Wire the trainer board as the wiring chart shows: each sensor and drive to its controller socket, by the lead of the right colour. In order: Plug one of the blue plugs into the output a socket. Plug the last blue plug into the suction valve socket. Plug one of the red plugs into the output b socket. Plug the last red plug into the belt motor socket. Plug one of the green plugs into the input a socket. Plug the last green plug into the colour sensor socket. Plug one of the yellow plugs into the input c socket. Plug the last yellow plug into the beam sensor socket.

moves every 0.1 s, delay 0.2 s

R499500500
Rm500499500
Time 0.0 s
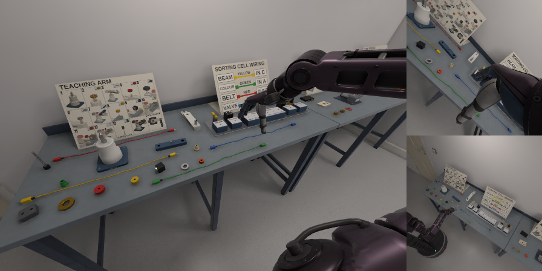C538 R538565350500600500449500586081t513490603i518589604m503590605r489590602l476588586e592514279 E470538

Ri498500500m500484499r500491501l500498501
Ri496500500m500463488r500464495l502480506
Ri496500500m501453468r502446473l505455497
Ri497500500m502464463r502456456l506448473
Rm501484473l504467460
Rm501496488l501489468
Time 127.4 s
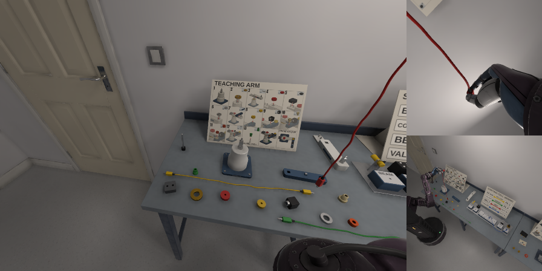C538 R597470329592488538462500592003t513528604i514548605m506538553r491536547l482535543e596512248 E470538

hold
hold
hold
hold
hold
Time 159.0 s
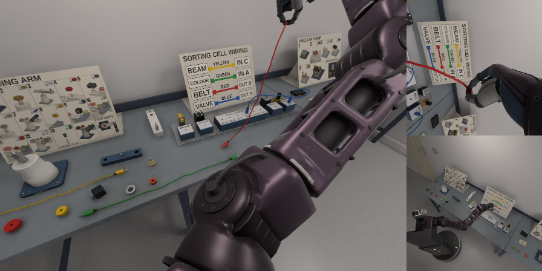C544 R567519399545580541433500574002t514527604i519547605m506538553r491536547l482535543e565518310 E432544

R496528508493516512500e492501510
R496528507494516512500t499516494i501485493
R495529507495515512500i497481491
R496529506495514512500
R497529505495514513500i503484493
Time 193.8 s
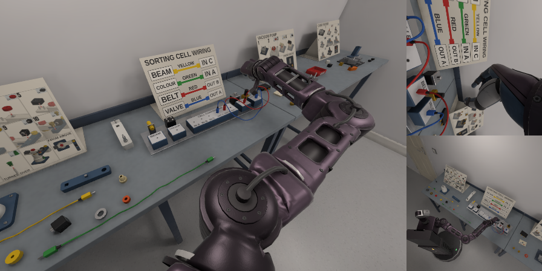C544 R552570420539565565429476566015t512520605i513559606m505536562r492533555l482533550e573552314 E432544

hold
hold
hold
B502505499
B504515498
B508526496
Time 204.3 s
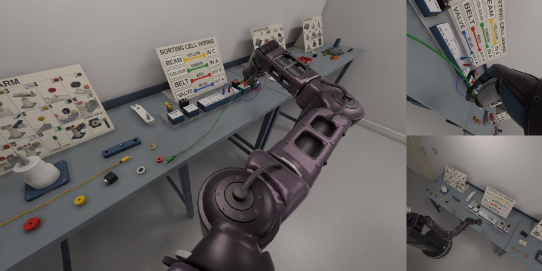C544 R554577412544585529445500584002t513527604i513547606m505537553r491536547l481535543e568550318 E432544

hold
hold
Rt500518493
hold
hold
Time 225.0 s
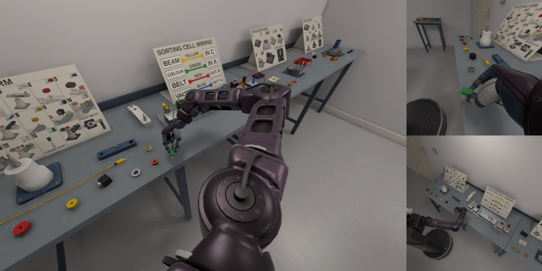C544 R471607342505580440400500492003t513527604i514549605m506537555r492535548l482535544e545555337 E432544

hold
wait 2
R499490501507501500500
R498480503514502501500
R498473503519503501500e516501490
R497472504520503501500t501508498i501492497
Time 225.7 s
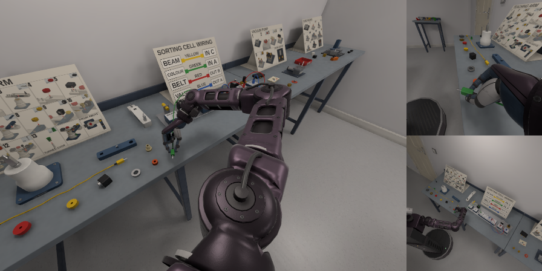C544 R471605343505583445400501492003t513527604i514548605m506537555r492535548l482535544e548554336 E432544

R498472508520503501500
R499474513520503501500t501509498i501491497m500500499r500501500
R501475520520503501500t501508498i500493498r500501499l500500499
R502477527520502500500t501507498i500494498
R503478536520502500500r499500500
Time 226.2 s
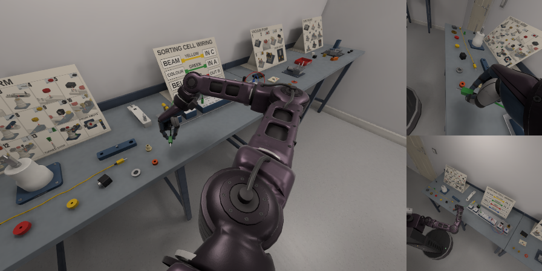C544 R471593348501596473400500497003t513527604i514548605m506537555r492535548l482535544e553554333 E432544

R504480542519503500500i501493498m500500501r500500501l500500501
R506482548519503500500t501508498i501492497
R507484551519503499500t501510498i501490497m500500499r500500499l501500500
R508485552519502499500t501511497i502489496
R508485553518502499500t501513496i502487495l500500499
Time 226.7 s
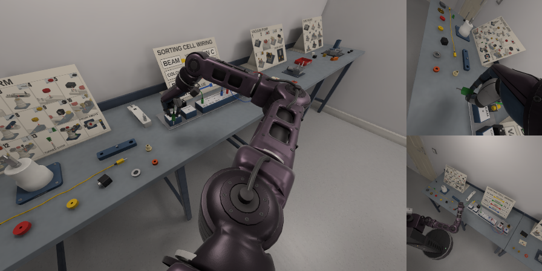C544 R473582370500600510400500503003t513527604i513548605m506537555r492536548l481535544e551553334 E432544

R507485553519503499500t502514495i503486494
R507485553519503499500t502515495i503485494
R507487552519503498500
R507491550520503498500r500501500
R507501542521503498500
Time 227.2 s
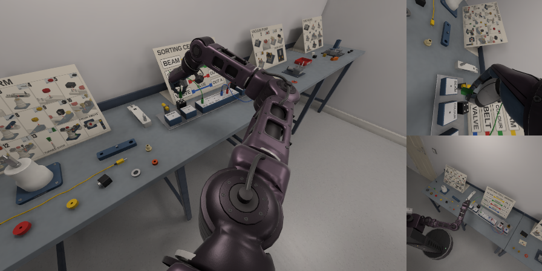C544 R477574398502592539400500507002t513528604i515548605m506537553r491536547l481535543e544551338 E432544

R507512532521503498500
R506528516521503497500
R504542501520503497500
R502550489517502498500
R501550485514501499500
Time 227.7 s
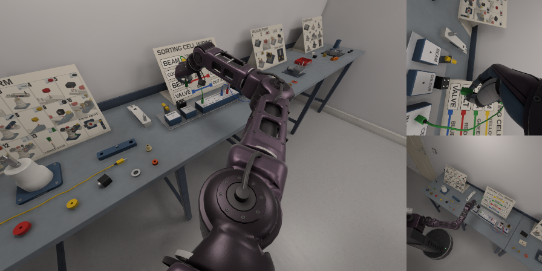C544 R481577415508575565401500512002t513528604i515548605m506537553r492536547l481535543e545552337 E432544

R500542487509500499500
R499530493
R499517497t503514495
Rt503510497i499490496
Rt503506499i499494498
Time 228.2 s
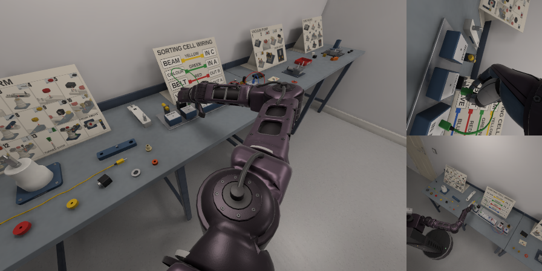C544 R481598411511560579401500514002t513528604i515548605m506537553r492536547l481535543e550553335 E432544

Rr500499500
Rt501507498m500500501r500499501l501500501
Rt500507498
hold
R500499500
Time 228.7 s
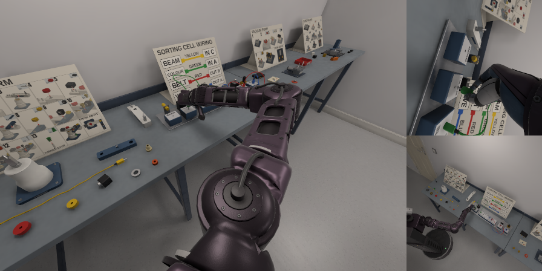C544 R481600411511561579401500514003t515527605i513548605m506537553r492536548l482535543e550553335 E432544

hold
R499499500
hold
hold
hold
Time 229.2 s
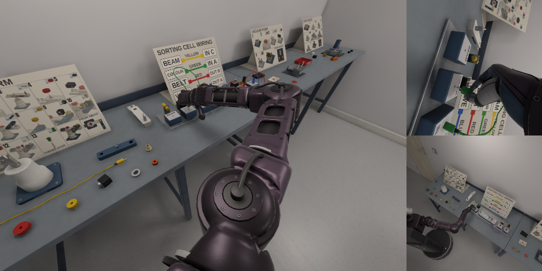C544 R481600411511561579401500514003t515527605i513548606m506537554r492536548l482535544e550553335 E432544

Rt499506498m500500501
hold
hold
hold
hold
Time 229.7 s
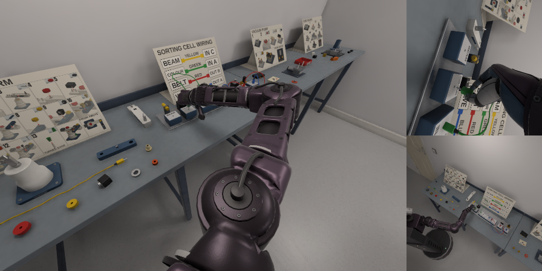C544 R481600411511561579401500514003t514527604i513548605m506537555r492536548l482535544e550553335 E432544

hold
hold
hold
R499502499502500500500
R498504498503500501500
R498504498
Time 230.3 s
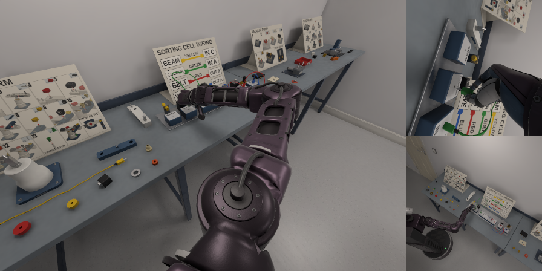C544 R481600411511561579401500514003t514527604i513548605m506537555r492536548l482535544e550553335 E432544

R499504498501500500500
R499505499
R499505499
hold
R500502499t501507498i501492497
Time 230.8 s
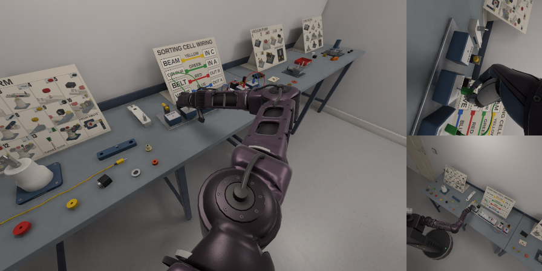C544 R481603411511558581401499514003t513527604i513548605m506537555r492536548l482535544e549555335 E432544

Rt501509498i501490497m500500499
Rt501510497i502489496r500500499l500500499
Rt502512496i502488495m500500498
R500503500t503519493i504480491m500500499
R501505500t504527488i506473485
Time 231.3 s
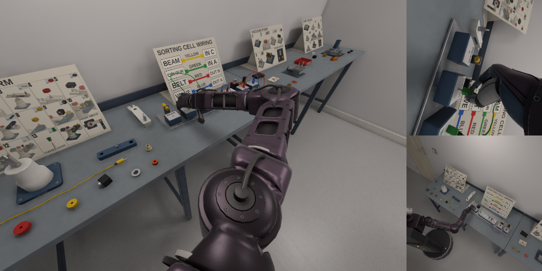C544 R481603411511558581401499514003t513527604i513548606m506537554r492536548l482535544e549555335 E432544

R502507500r500501500
R502509500t505527487i506473484
R502509500
R503510500
R503511501
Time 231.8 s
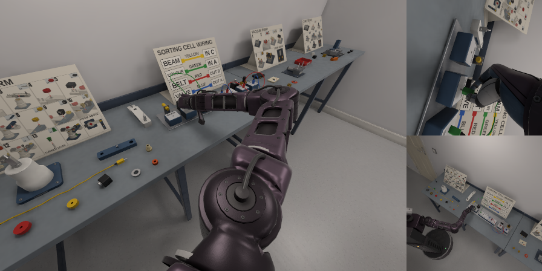C544 R481605411510558581401499514001t512529604i513548605m506537553r492536547l482535543e549555336 E432544

R503512501
R502511501
Rt506525489r500500499
R502508501
Rt506526488i506471485
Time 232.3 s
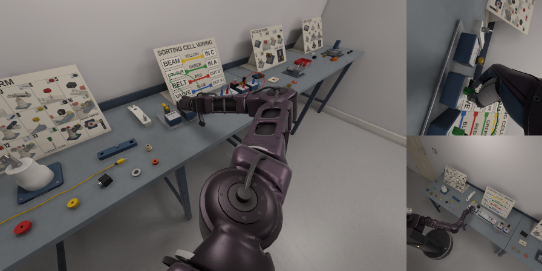C544 R481607412510558581401498514001t510530603i513549605m506537553r492536547l482535543e549556336 E432544

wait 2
R501505501
R500502501
R499500501
R498499501
R498498501
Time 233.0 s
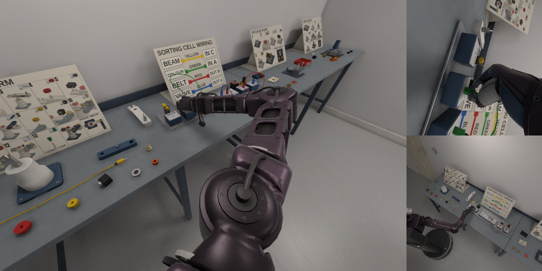C544 R481606411510558581401498514000t510531603i513550606m506537553r492536547l482535543e549556336 E432544

R499498500
R499498500
hold
Rt503524489i505475487m500501499
Rt503527487i505472485
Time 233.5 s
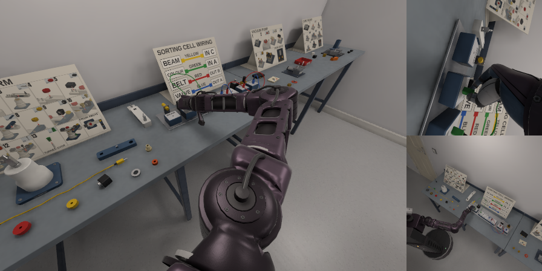C544 R481606411511558580401499514001t512529604i513548605m506537553r492536547l482535543e549555335 E432544

hold
Rt501514495i502485494
Rt500499500i499500500m500499501
Rt500498500i500502500
Rt500497500i500504500
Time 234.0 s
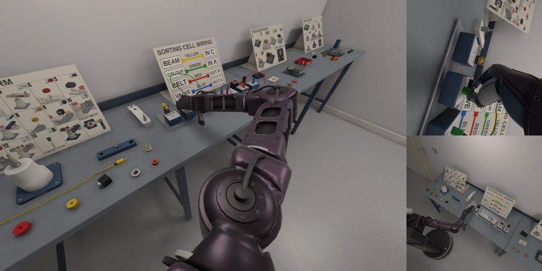C544 R481606411511558580401499514002t512529604i513549605m506538552r492536547l482535543e549555335 E432544

Rt500492500i500509500m500500502r500500501l500500501
Rt500491500i499509500m500499504r500497503l501498502
Rt500495500i499506500m500500503r500499504l500499504
Rm499499506r500498504l500499503
Rm499500505r500500505
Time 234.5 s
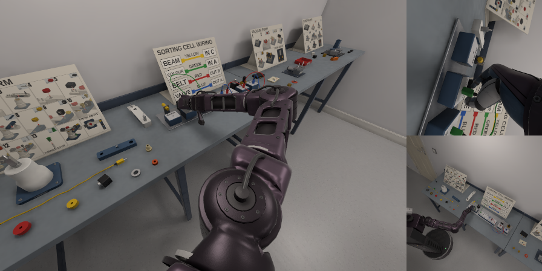C544 R481605411511558581401499514016t512519604i513559606m506537556r492534549l482533545e549555335 E432544

Rl500500501
R499497496m500500502l500500501
R498492491m500500502r500500502l500500501
R498486485l500500501
R497481480l501500501
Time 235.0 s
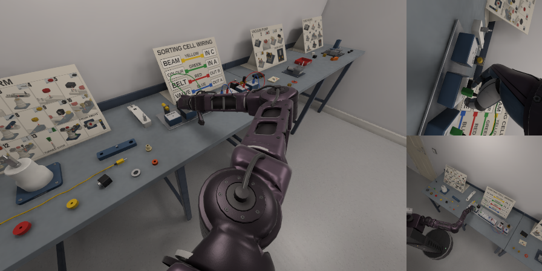C544 R481605410511558581401499514016t512519604i512559606m505536561r492534554l482533547e549555335 E432544

R497479478l501500502
R497481479
R497486484
R498492492
R499498498
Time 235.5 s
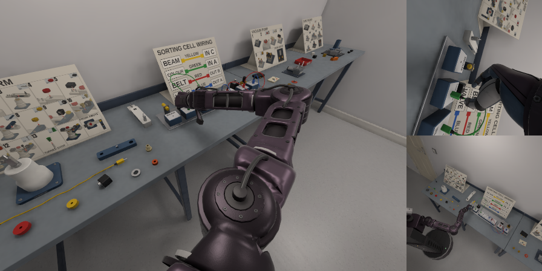C544 R480595400511558581401499514016t512519604i512559606m505536562r492534556l482533550e555553332 E432544

hold
hold
hold
B503504499
B508511496
B513519493
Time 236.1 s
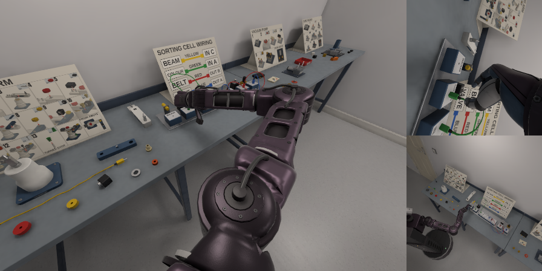C544 R480595400511558581401499514016t512519604i512559606m505536562r492534556l482533550e555553332 E432544

B518526490
B524533487
B529539485
B533545483
B536550481
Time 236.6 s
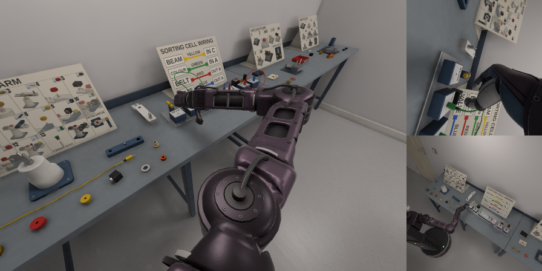C544 R479595400511558581401499514016t512519604i512559606m505536562r492534556l482533550e554553331 E432544

B539554479
B541556479
B542557479
B543558478
B542557478
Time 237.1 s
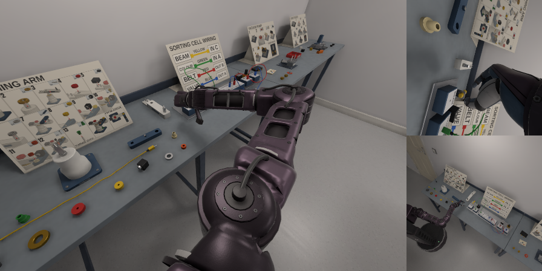C544 R480595400511558581401499514016t512519604i512559606m505536562r492534556l482533550e555553332 E432544

B542557478
B540554479
B537551481
B533546483
B530541484
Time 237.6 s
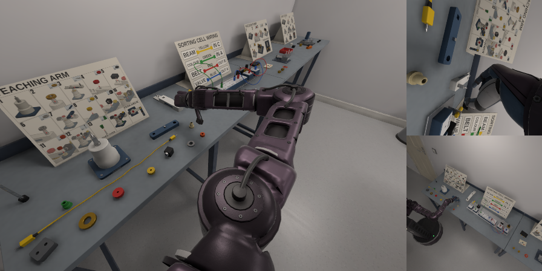C544 R480595400511558581401499514016t512519604i512559606m505536562r492534556l482533550e556553332 E432544

B525535486
B521529489
B515521492
B509513495
hold
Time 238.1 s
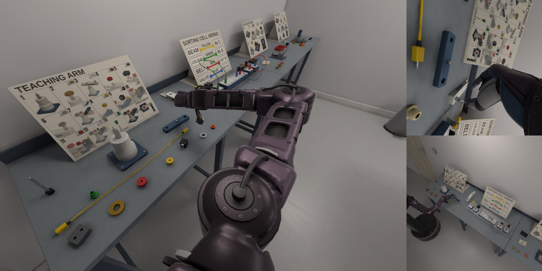C544 R480595401511558581401499514016t512519604i512559606m505536562r492534556l482533550e556553332 E432544

hold
hold
hold
hold
hold
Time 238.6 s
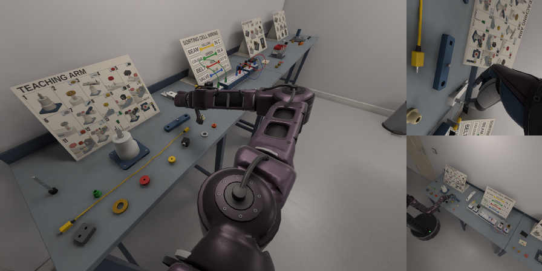C544 R480595400511558580401499514016t512519604i512559606m505536562r492534556l482533550e555553331 E432544

hold
hold
R498503491497505500500
R497506482494511501500
R496509475492514502500
R496509474491516502500
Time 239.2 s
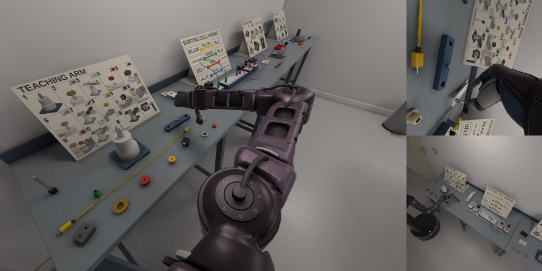C544 R479596398514560578402499518016t512519604i512559606m505536562r492534556l482533550e554553332 E432544

R496509474491516502500
R496509474491516503500
R497510474491516504500
R498511475492516504500
R497514477493514504500
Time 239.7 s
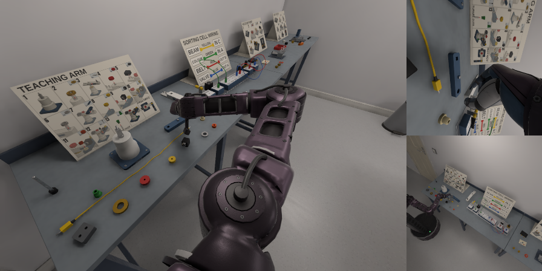C544 R479600386529571564409499542016t512519604i512559606m505536562r492534556l482533550e551554334 E432544

R497517481494512503500
R498520488496508502500
R499521495
R500513499
R500505499
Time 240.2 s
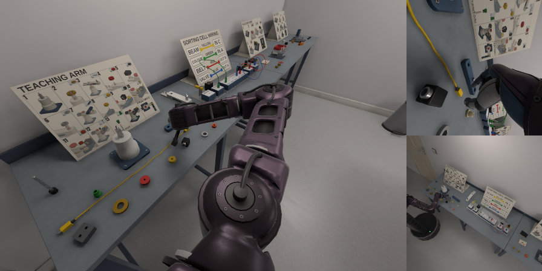C544 R478610376537580548421500561016t512519604i512559606m505536562r492534556l482533550e545555338 E432544

hold
hold
R500504509500499500500
R501510518499498500500
R502513518
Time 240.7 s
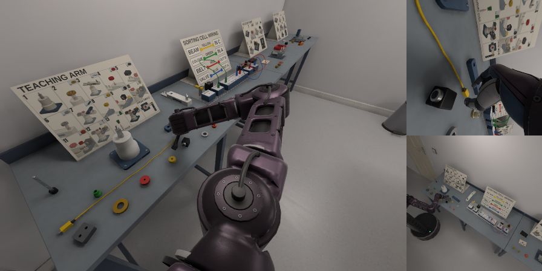C544 R478612377537580548421500561016t512519604i512559606m505536562r492534556l482533550e545555338 E432544

R501514512500499500500
R500512505
R500509501
R500505499
hold
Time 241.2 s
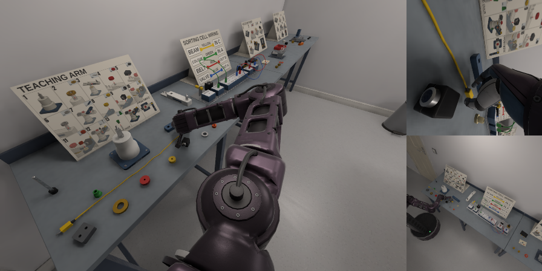C544 R479618383536580548420500560016t512519604i512559606m505536562r492534556l482533550e543555338 E432544

hold
Rt500504501i500494500
hold
Rt501505500i501493500
Rt501506500i501493500
Rt501506500i501493500
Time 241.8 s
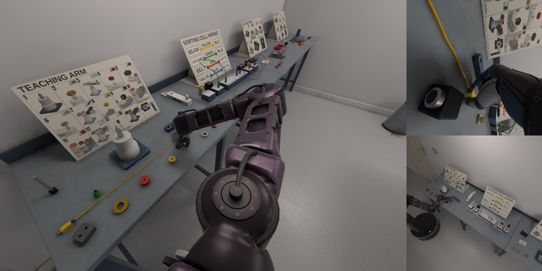C544 R479619382536580548420500560011t512522605i512555606m505536562r492534556l482533550e543555339 E432544

Rt500505500i501493500
Rt500502499i500495499
Rt500507498i501492497m500500499r500500499
Rt501513495i502487494m500500497r500500497l500500498
Rt502517494i503485493
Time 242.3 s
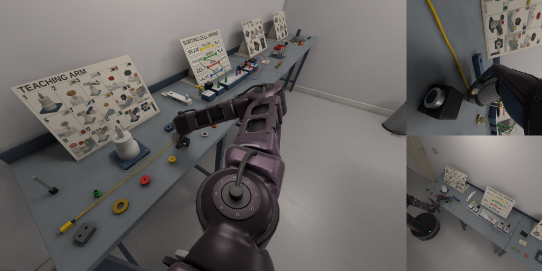C544 R479619383536580548420500560004t513526605i513549607m505536563r492534556l482533550e543555339 E432544

R500497499t501512496i502490496m500500497
R501488498t501507498i501494498m500500497r500500498l500500498
R502476498499500501500r500500498
R505466498495500504500m500500497r500500498l500500498e519500489
R509463498491500507500i501493498r500500498l500501498e526501486
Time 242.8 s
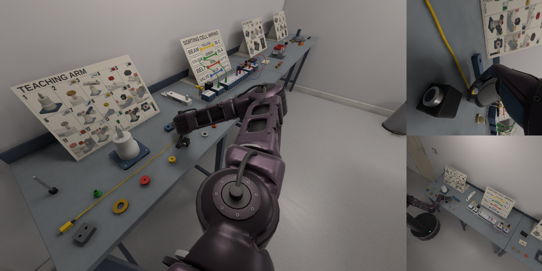C544 R479617382536580548420500560003t513527604i514548606m505537558r492534552l482533547e545554338 E432544

R513469499487500510500t501508498i501492498m500500498e527502484
R513476500485500511500t501510498i501490497m500500498r500501498
R512481501484501512500t501508498i501492497l500501499
R511482502484502512500t501507498m500501498
R509481503484503513500m500501499r499501499
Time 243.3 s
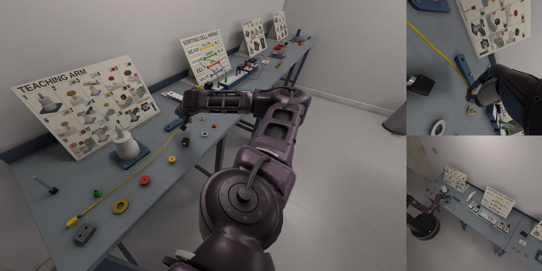C544 R484602382524592531420500560003t513527605i513548606m505537555r492534549l482534545e556555331 E432544

R506479504484504513500i501493498
R503476505485506513500m500500501
R501475506486508512500
R498473507487510512500
R495472508488511512500e491502507
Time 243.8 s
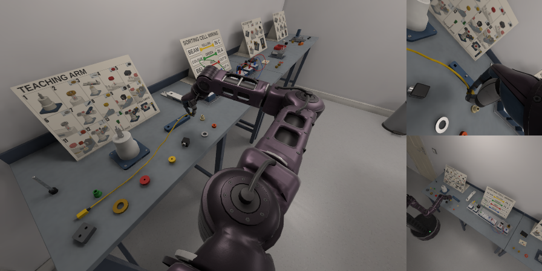C544 R487592383503600504424500565003t513527605i513549606m505538554r491535548l482535544e558555329 E432544

R493469509489513512500e489503508
R493469509489514512500
R492469509490514512500
R492470508491513512500
R492471507493512511500
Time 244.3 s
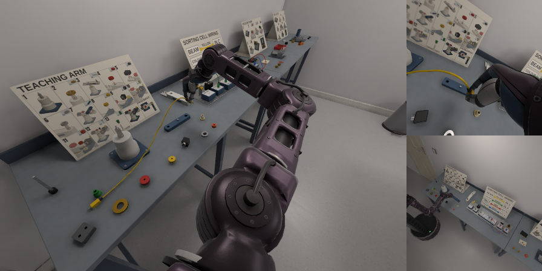C544 R484578386483598487438500578003t513527605i513549606m505538555r491535548l482535544e555555332 E432544

R493475506494511510500
R496485503497507507500
R498493501499503503500
hold
hold
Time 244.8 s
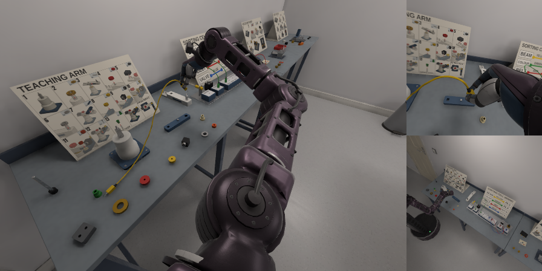C544 R481566390462590480454500589003t513527605i513549606m505538555r491535548l482535544e551554334 E432544

hold
hold
hold
R499501499
hold
hold
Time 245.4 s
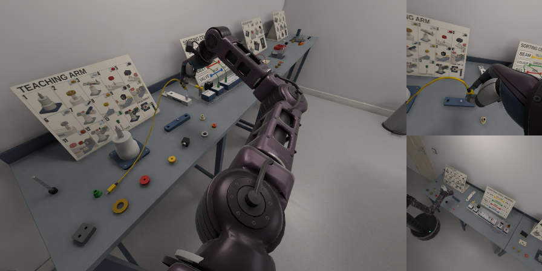C544 R481565390462590480454500589003t513527605i513549606m505538555r491535548l482535544e551554334 E432544

hold
hold
hold
hold
hold
hold
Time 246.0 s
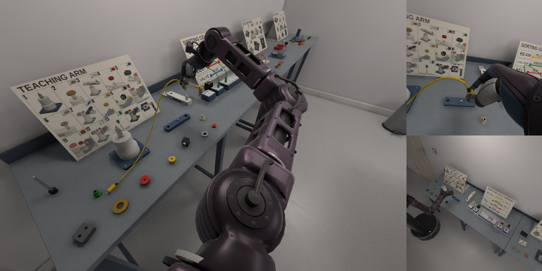C544 R481566390462591480454500589003t513527605i513549606m505538555r491535548l482535544e551554334 E432544

hold
B499499500
B497494499
B494487497
R501500500 B491480496
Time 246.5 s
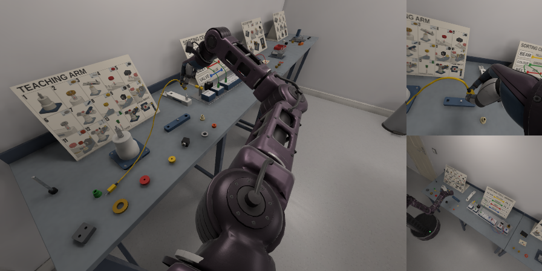C544 R481566390462591480454500589003t513527605i513549606m505538555r491535548l482535544e551554334 E432544

B487473494
B484466493
B481460491
B479455490
B476450489
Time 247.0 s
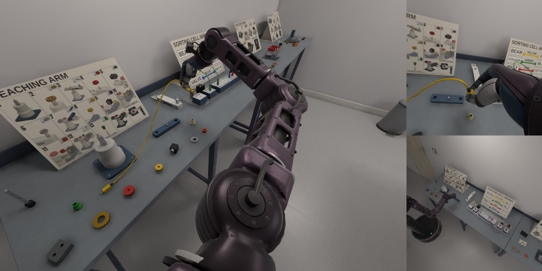C544 R481566390462591480454500589003t513527605i513549606m505538555r491535548l482535544e550554333 E432544

B474446489
B472442488
B471441487
B470438486
B470438487
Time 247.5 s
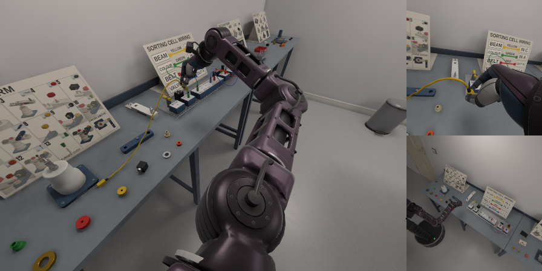C544 R481566390462591480454500589003t513527605i513549606m505538555r491535548l482535544e548554332 E432544

B470438487
Rt499507498i501492497 B470438487
B471441487
B473444488
B475447488
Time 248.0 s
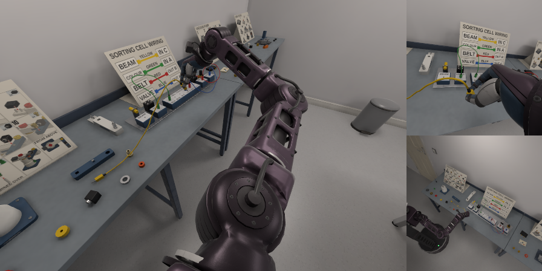C544 R481566390462590480454500589003t512527604i513548606m505538555r491535548l482535544e551554333 E432544

Rt502507498 B477451489
B479457491
B481461492
B485468493
B488475494
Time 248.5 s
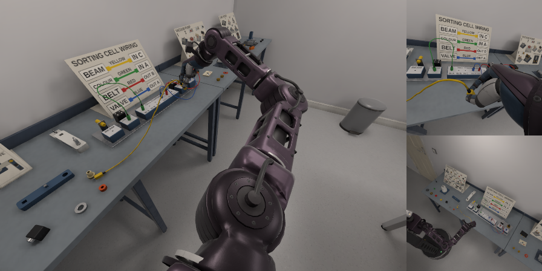C544 R481566390462590480454500589003t512527604i513548605m505538555r491535548l482535544e549554332 E432544

B491482496
B495489498
hold
hold
hold
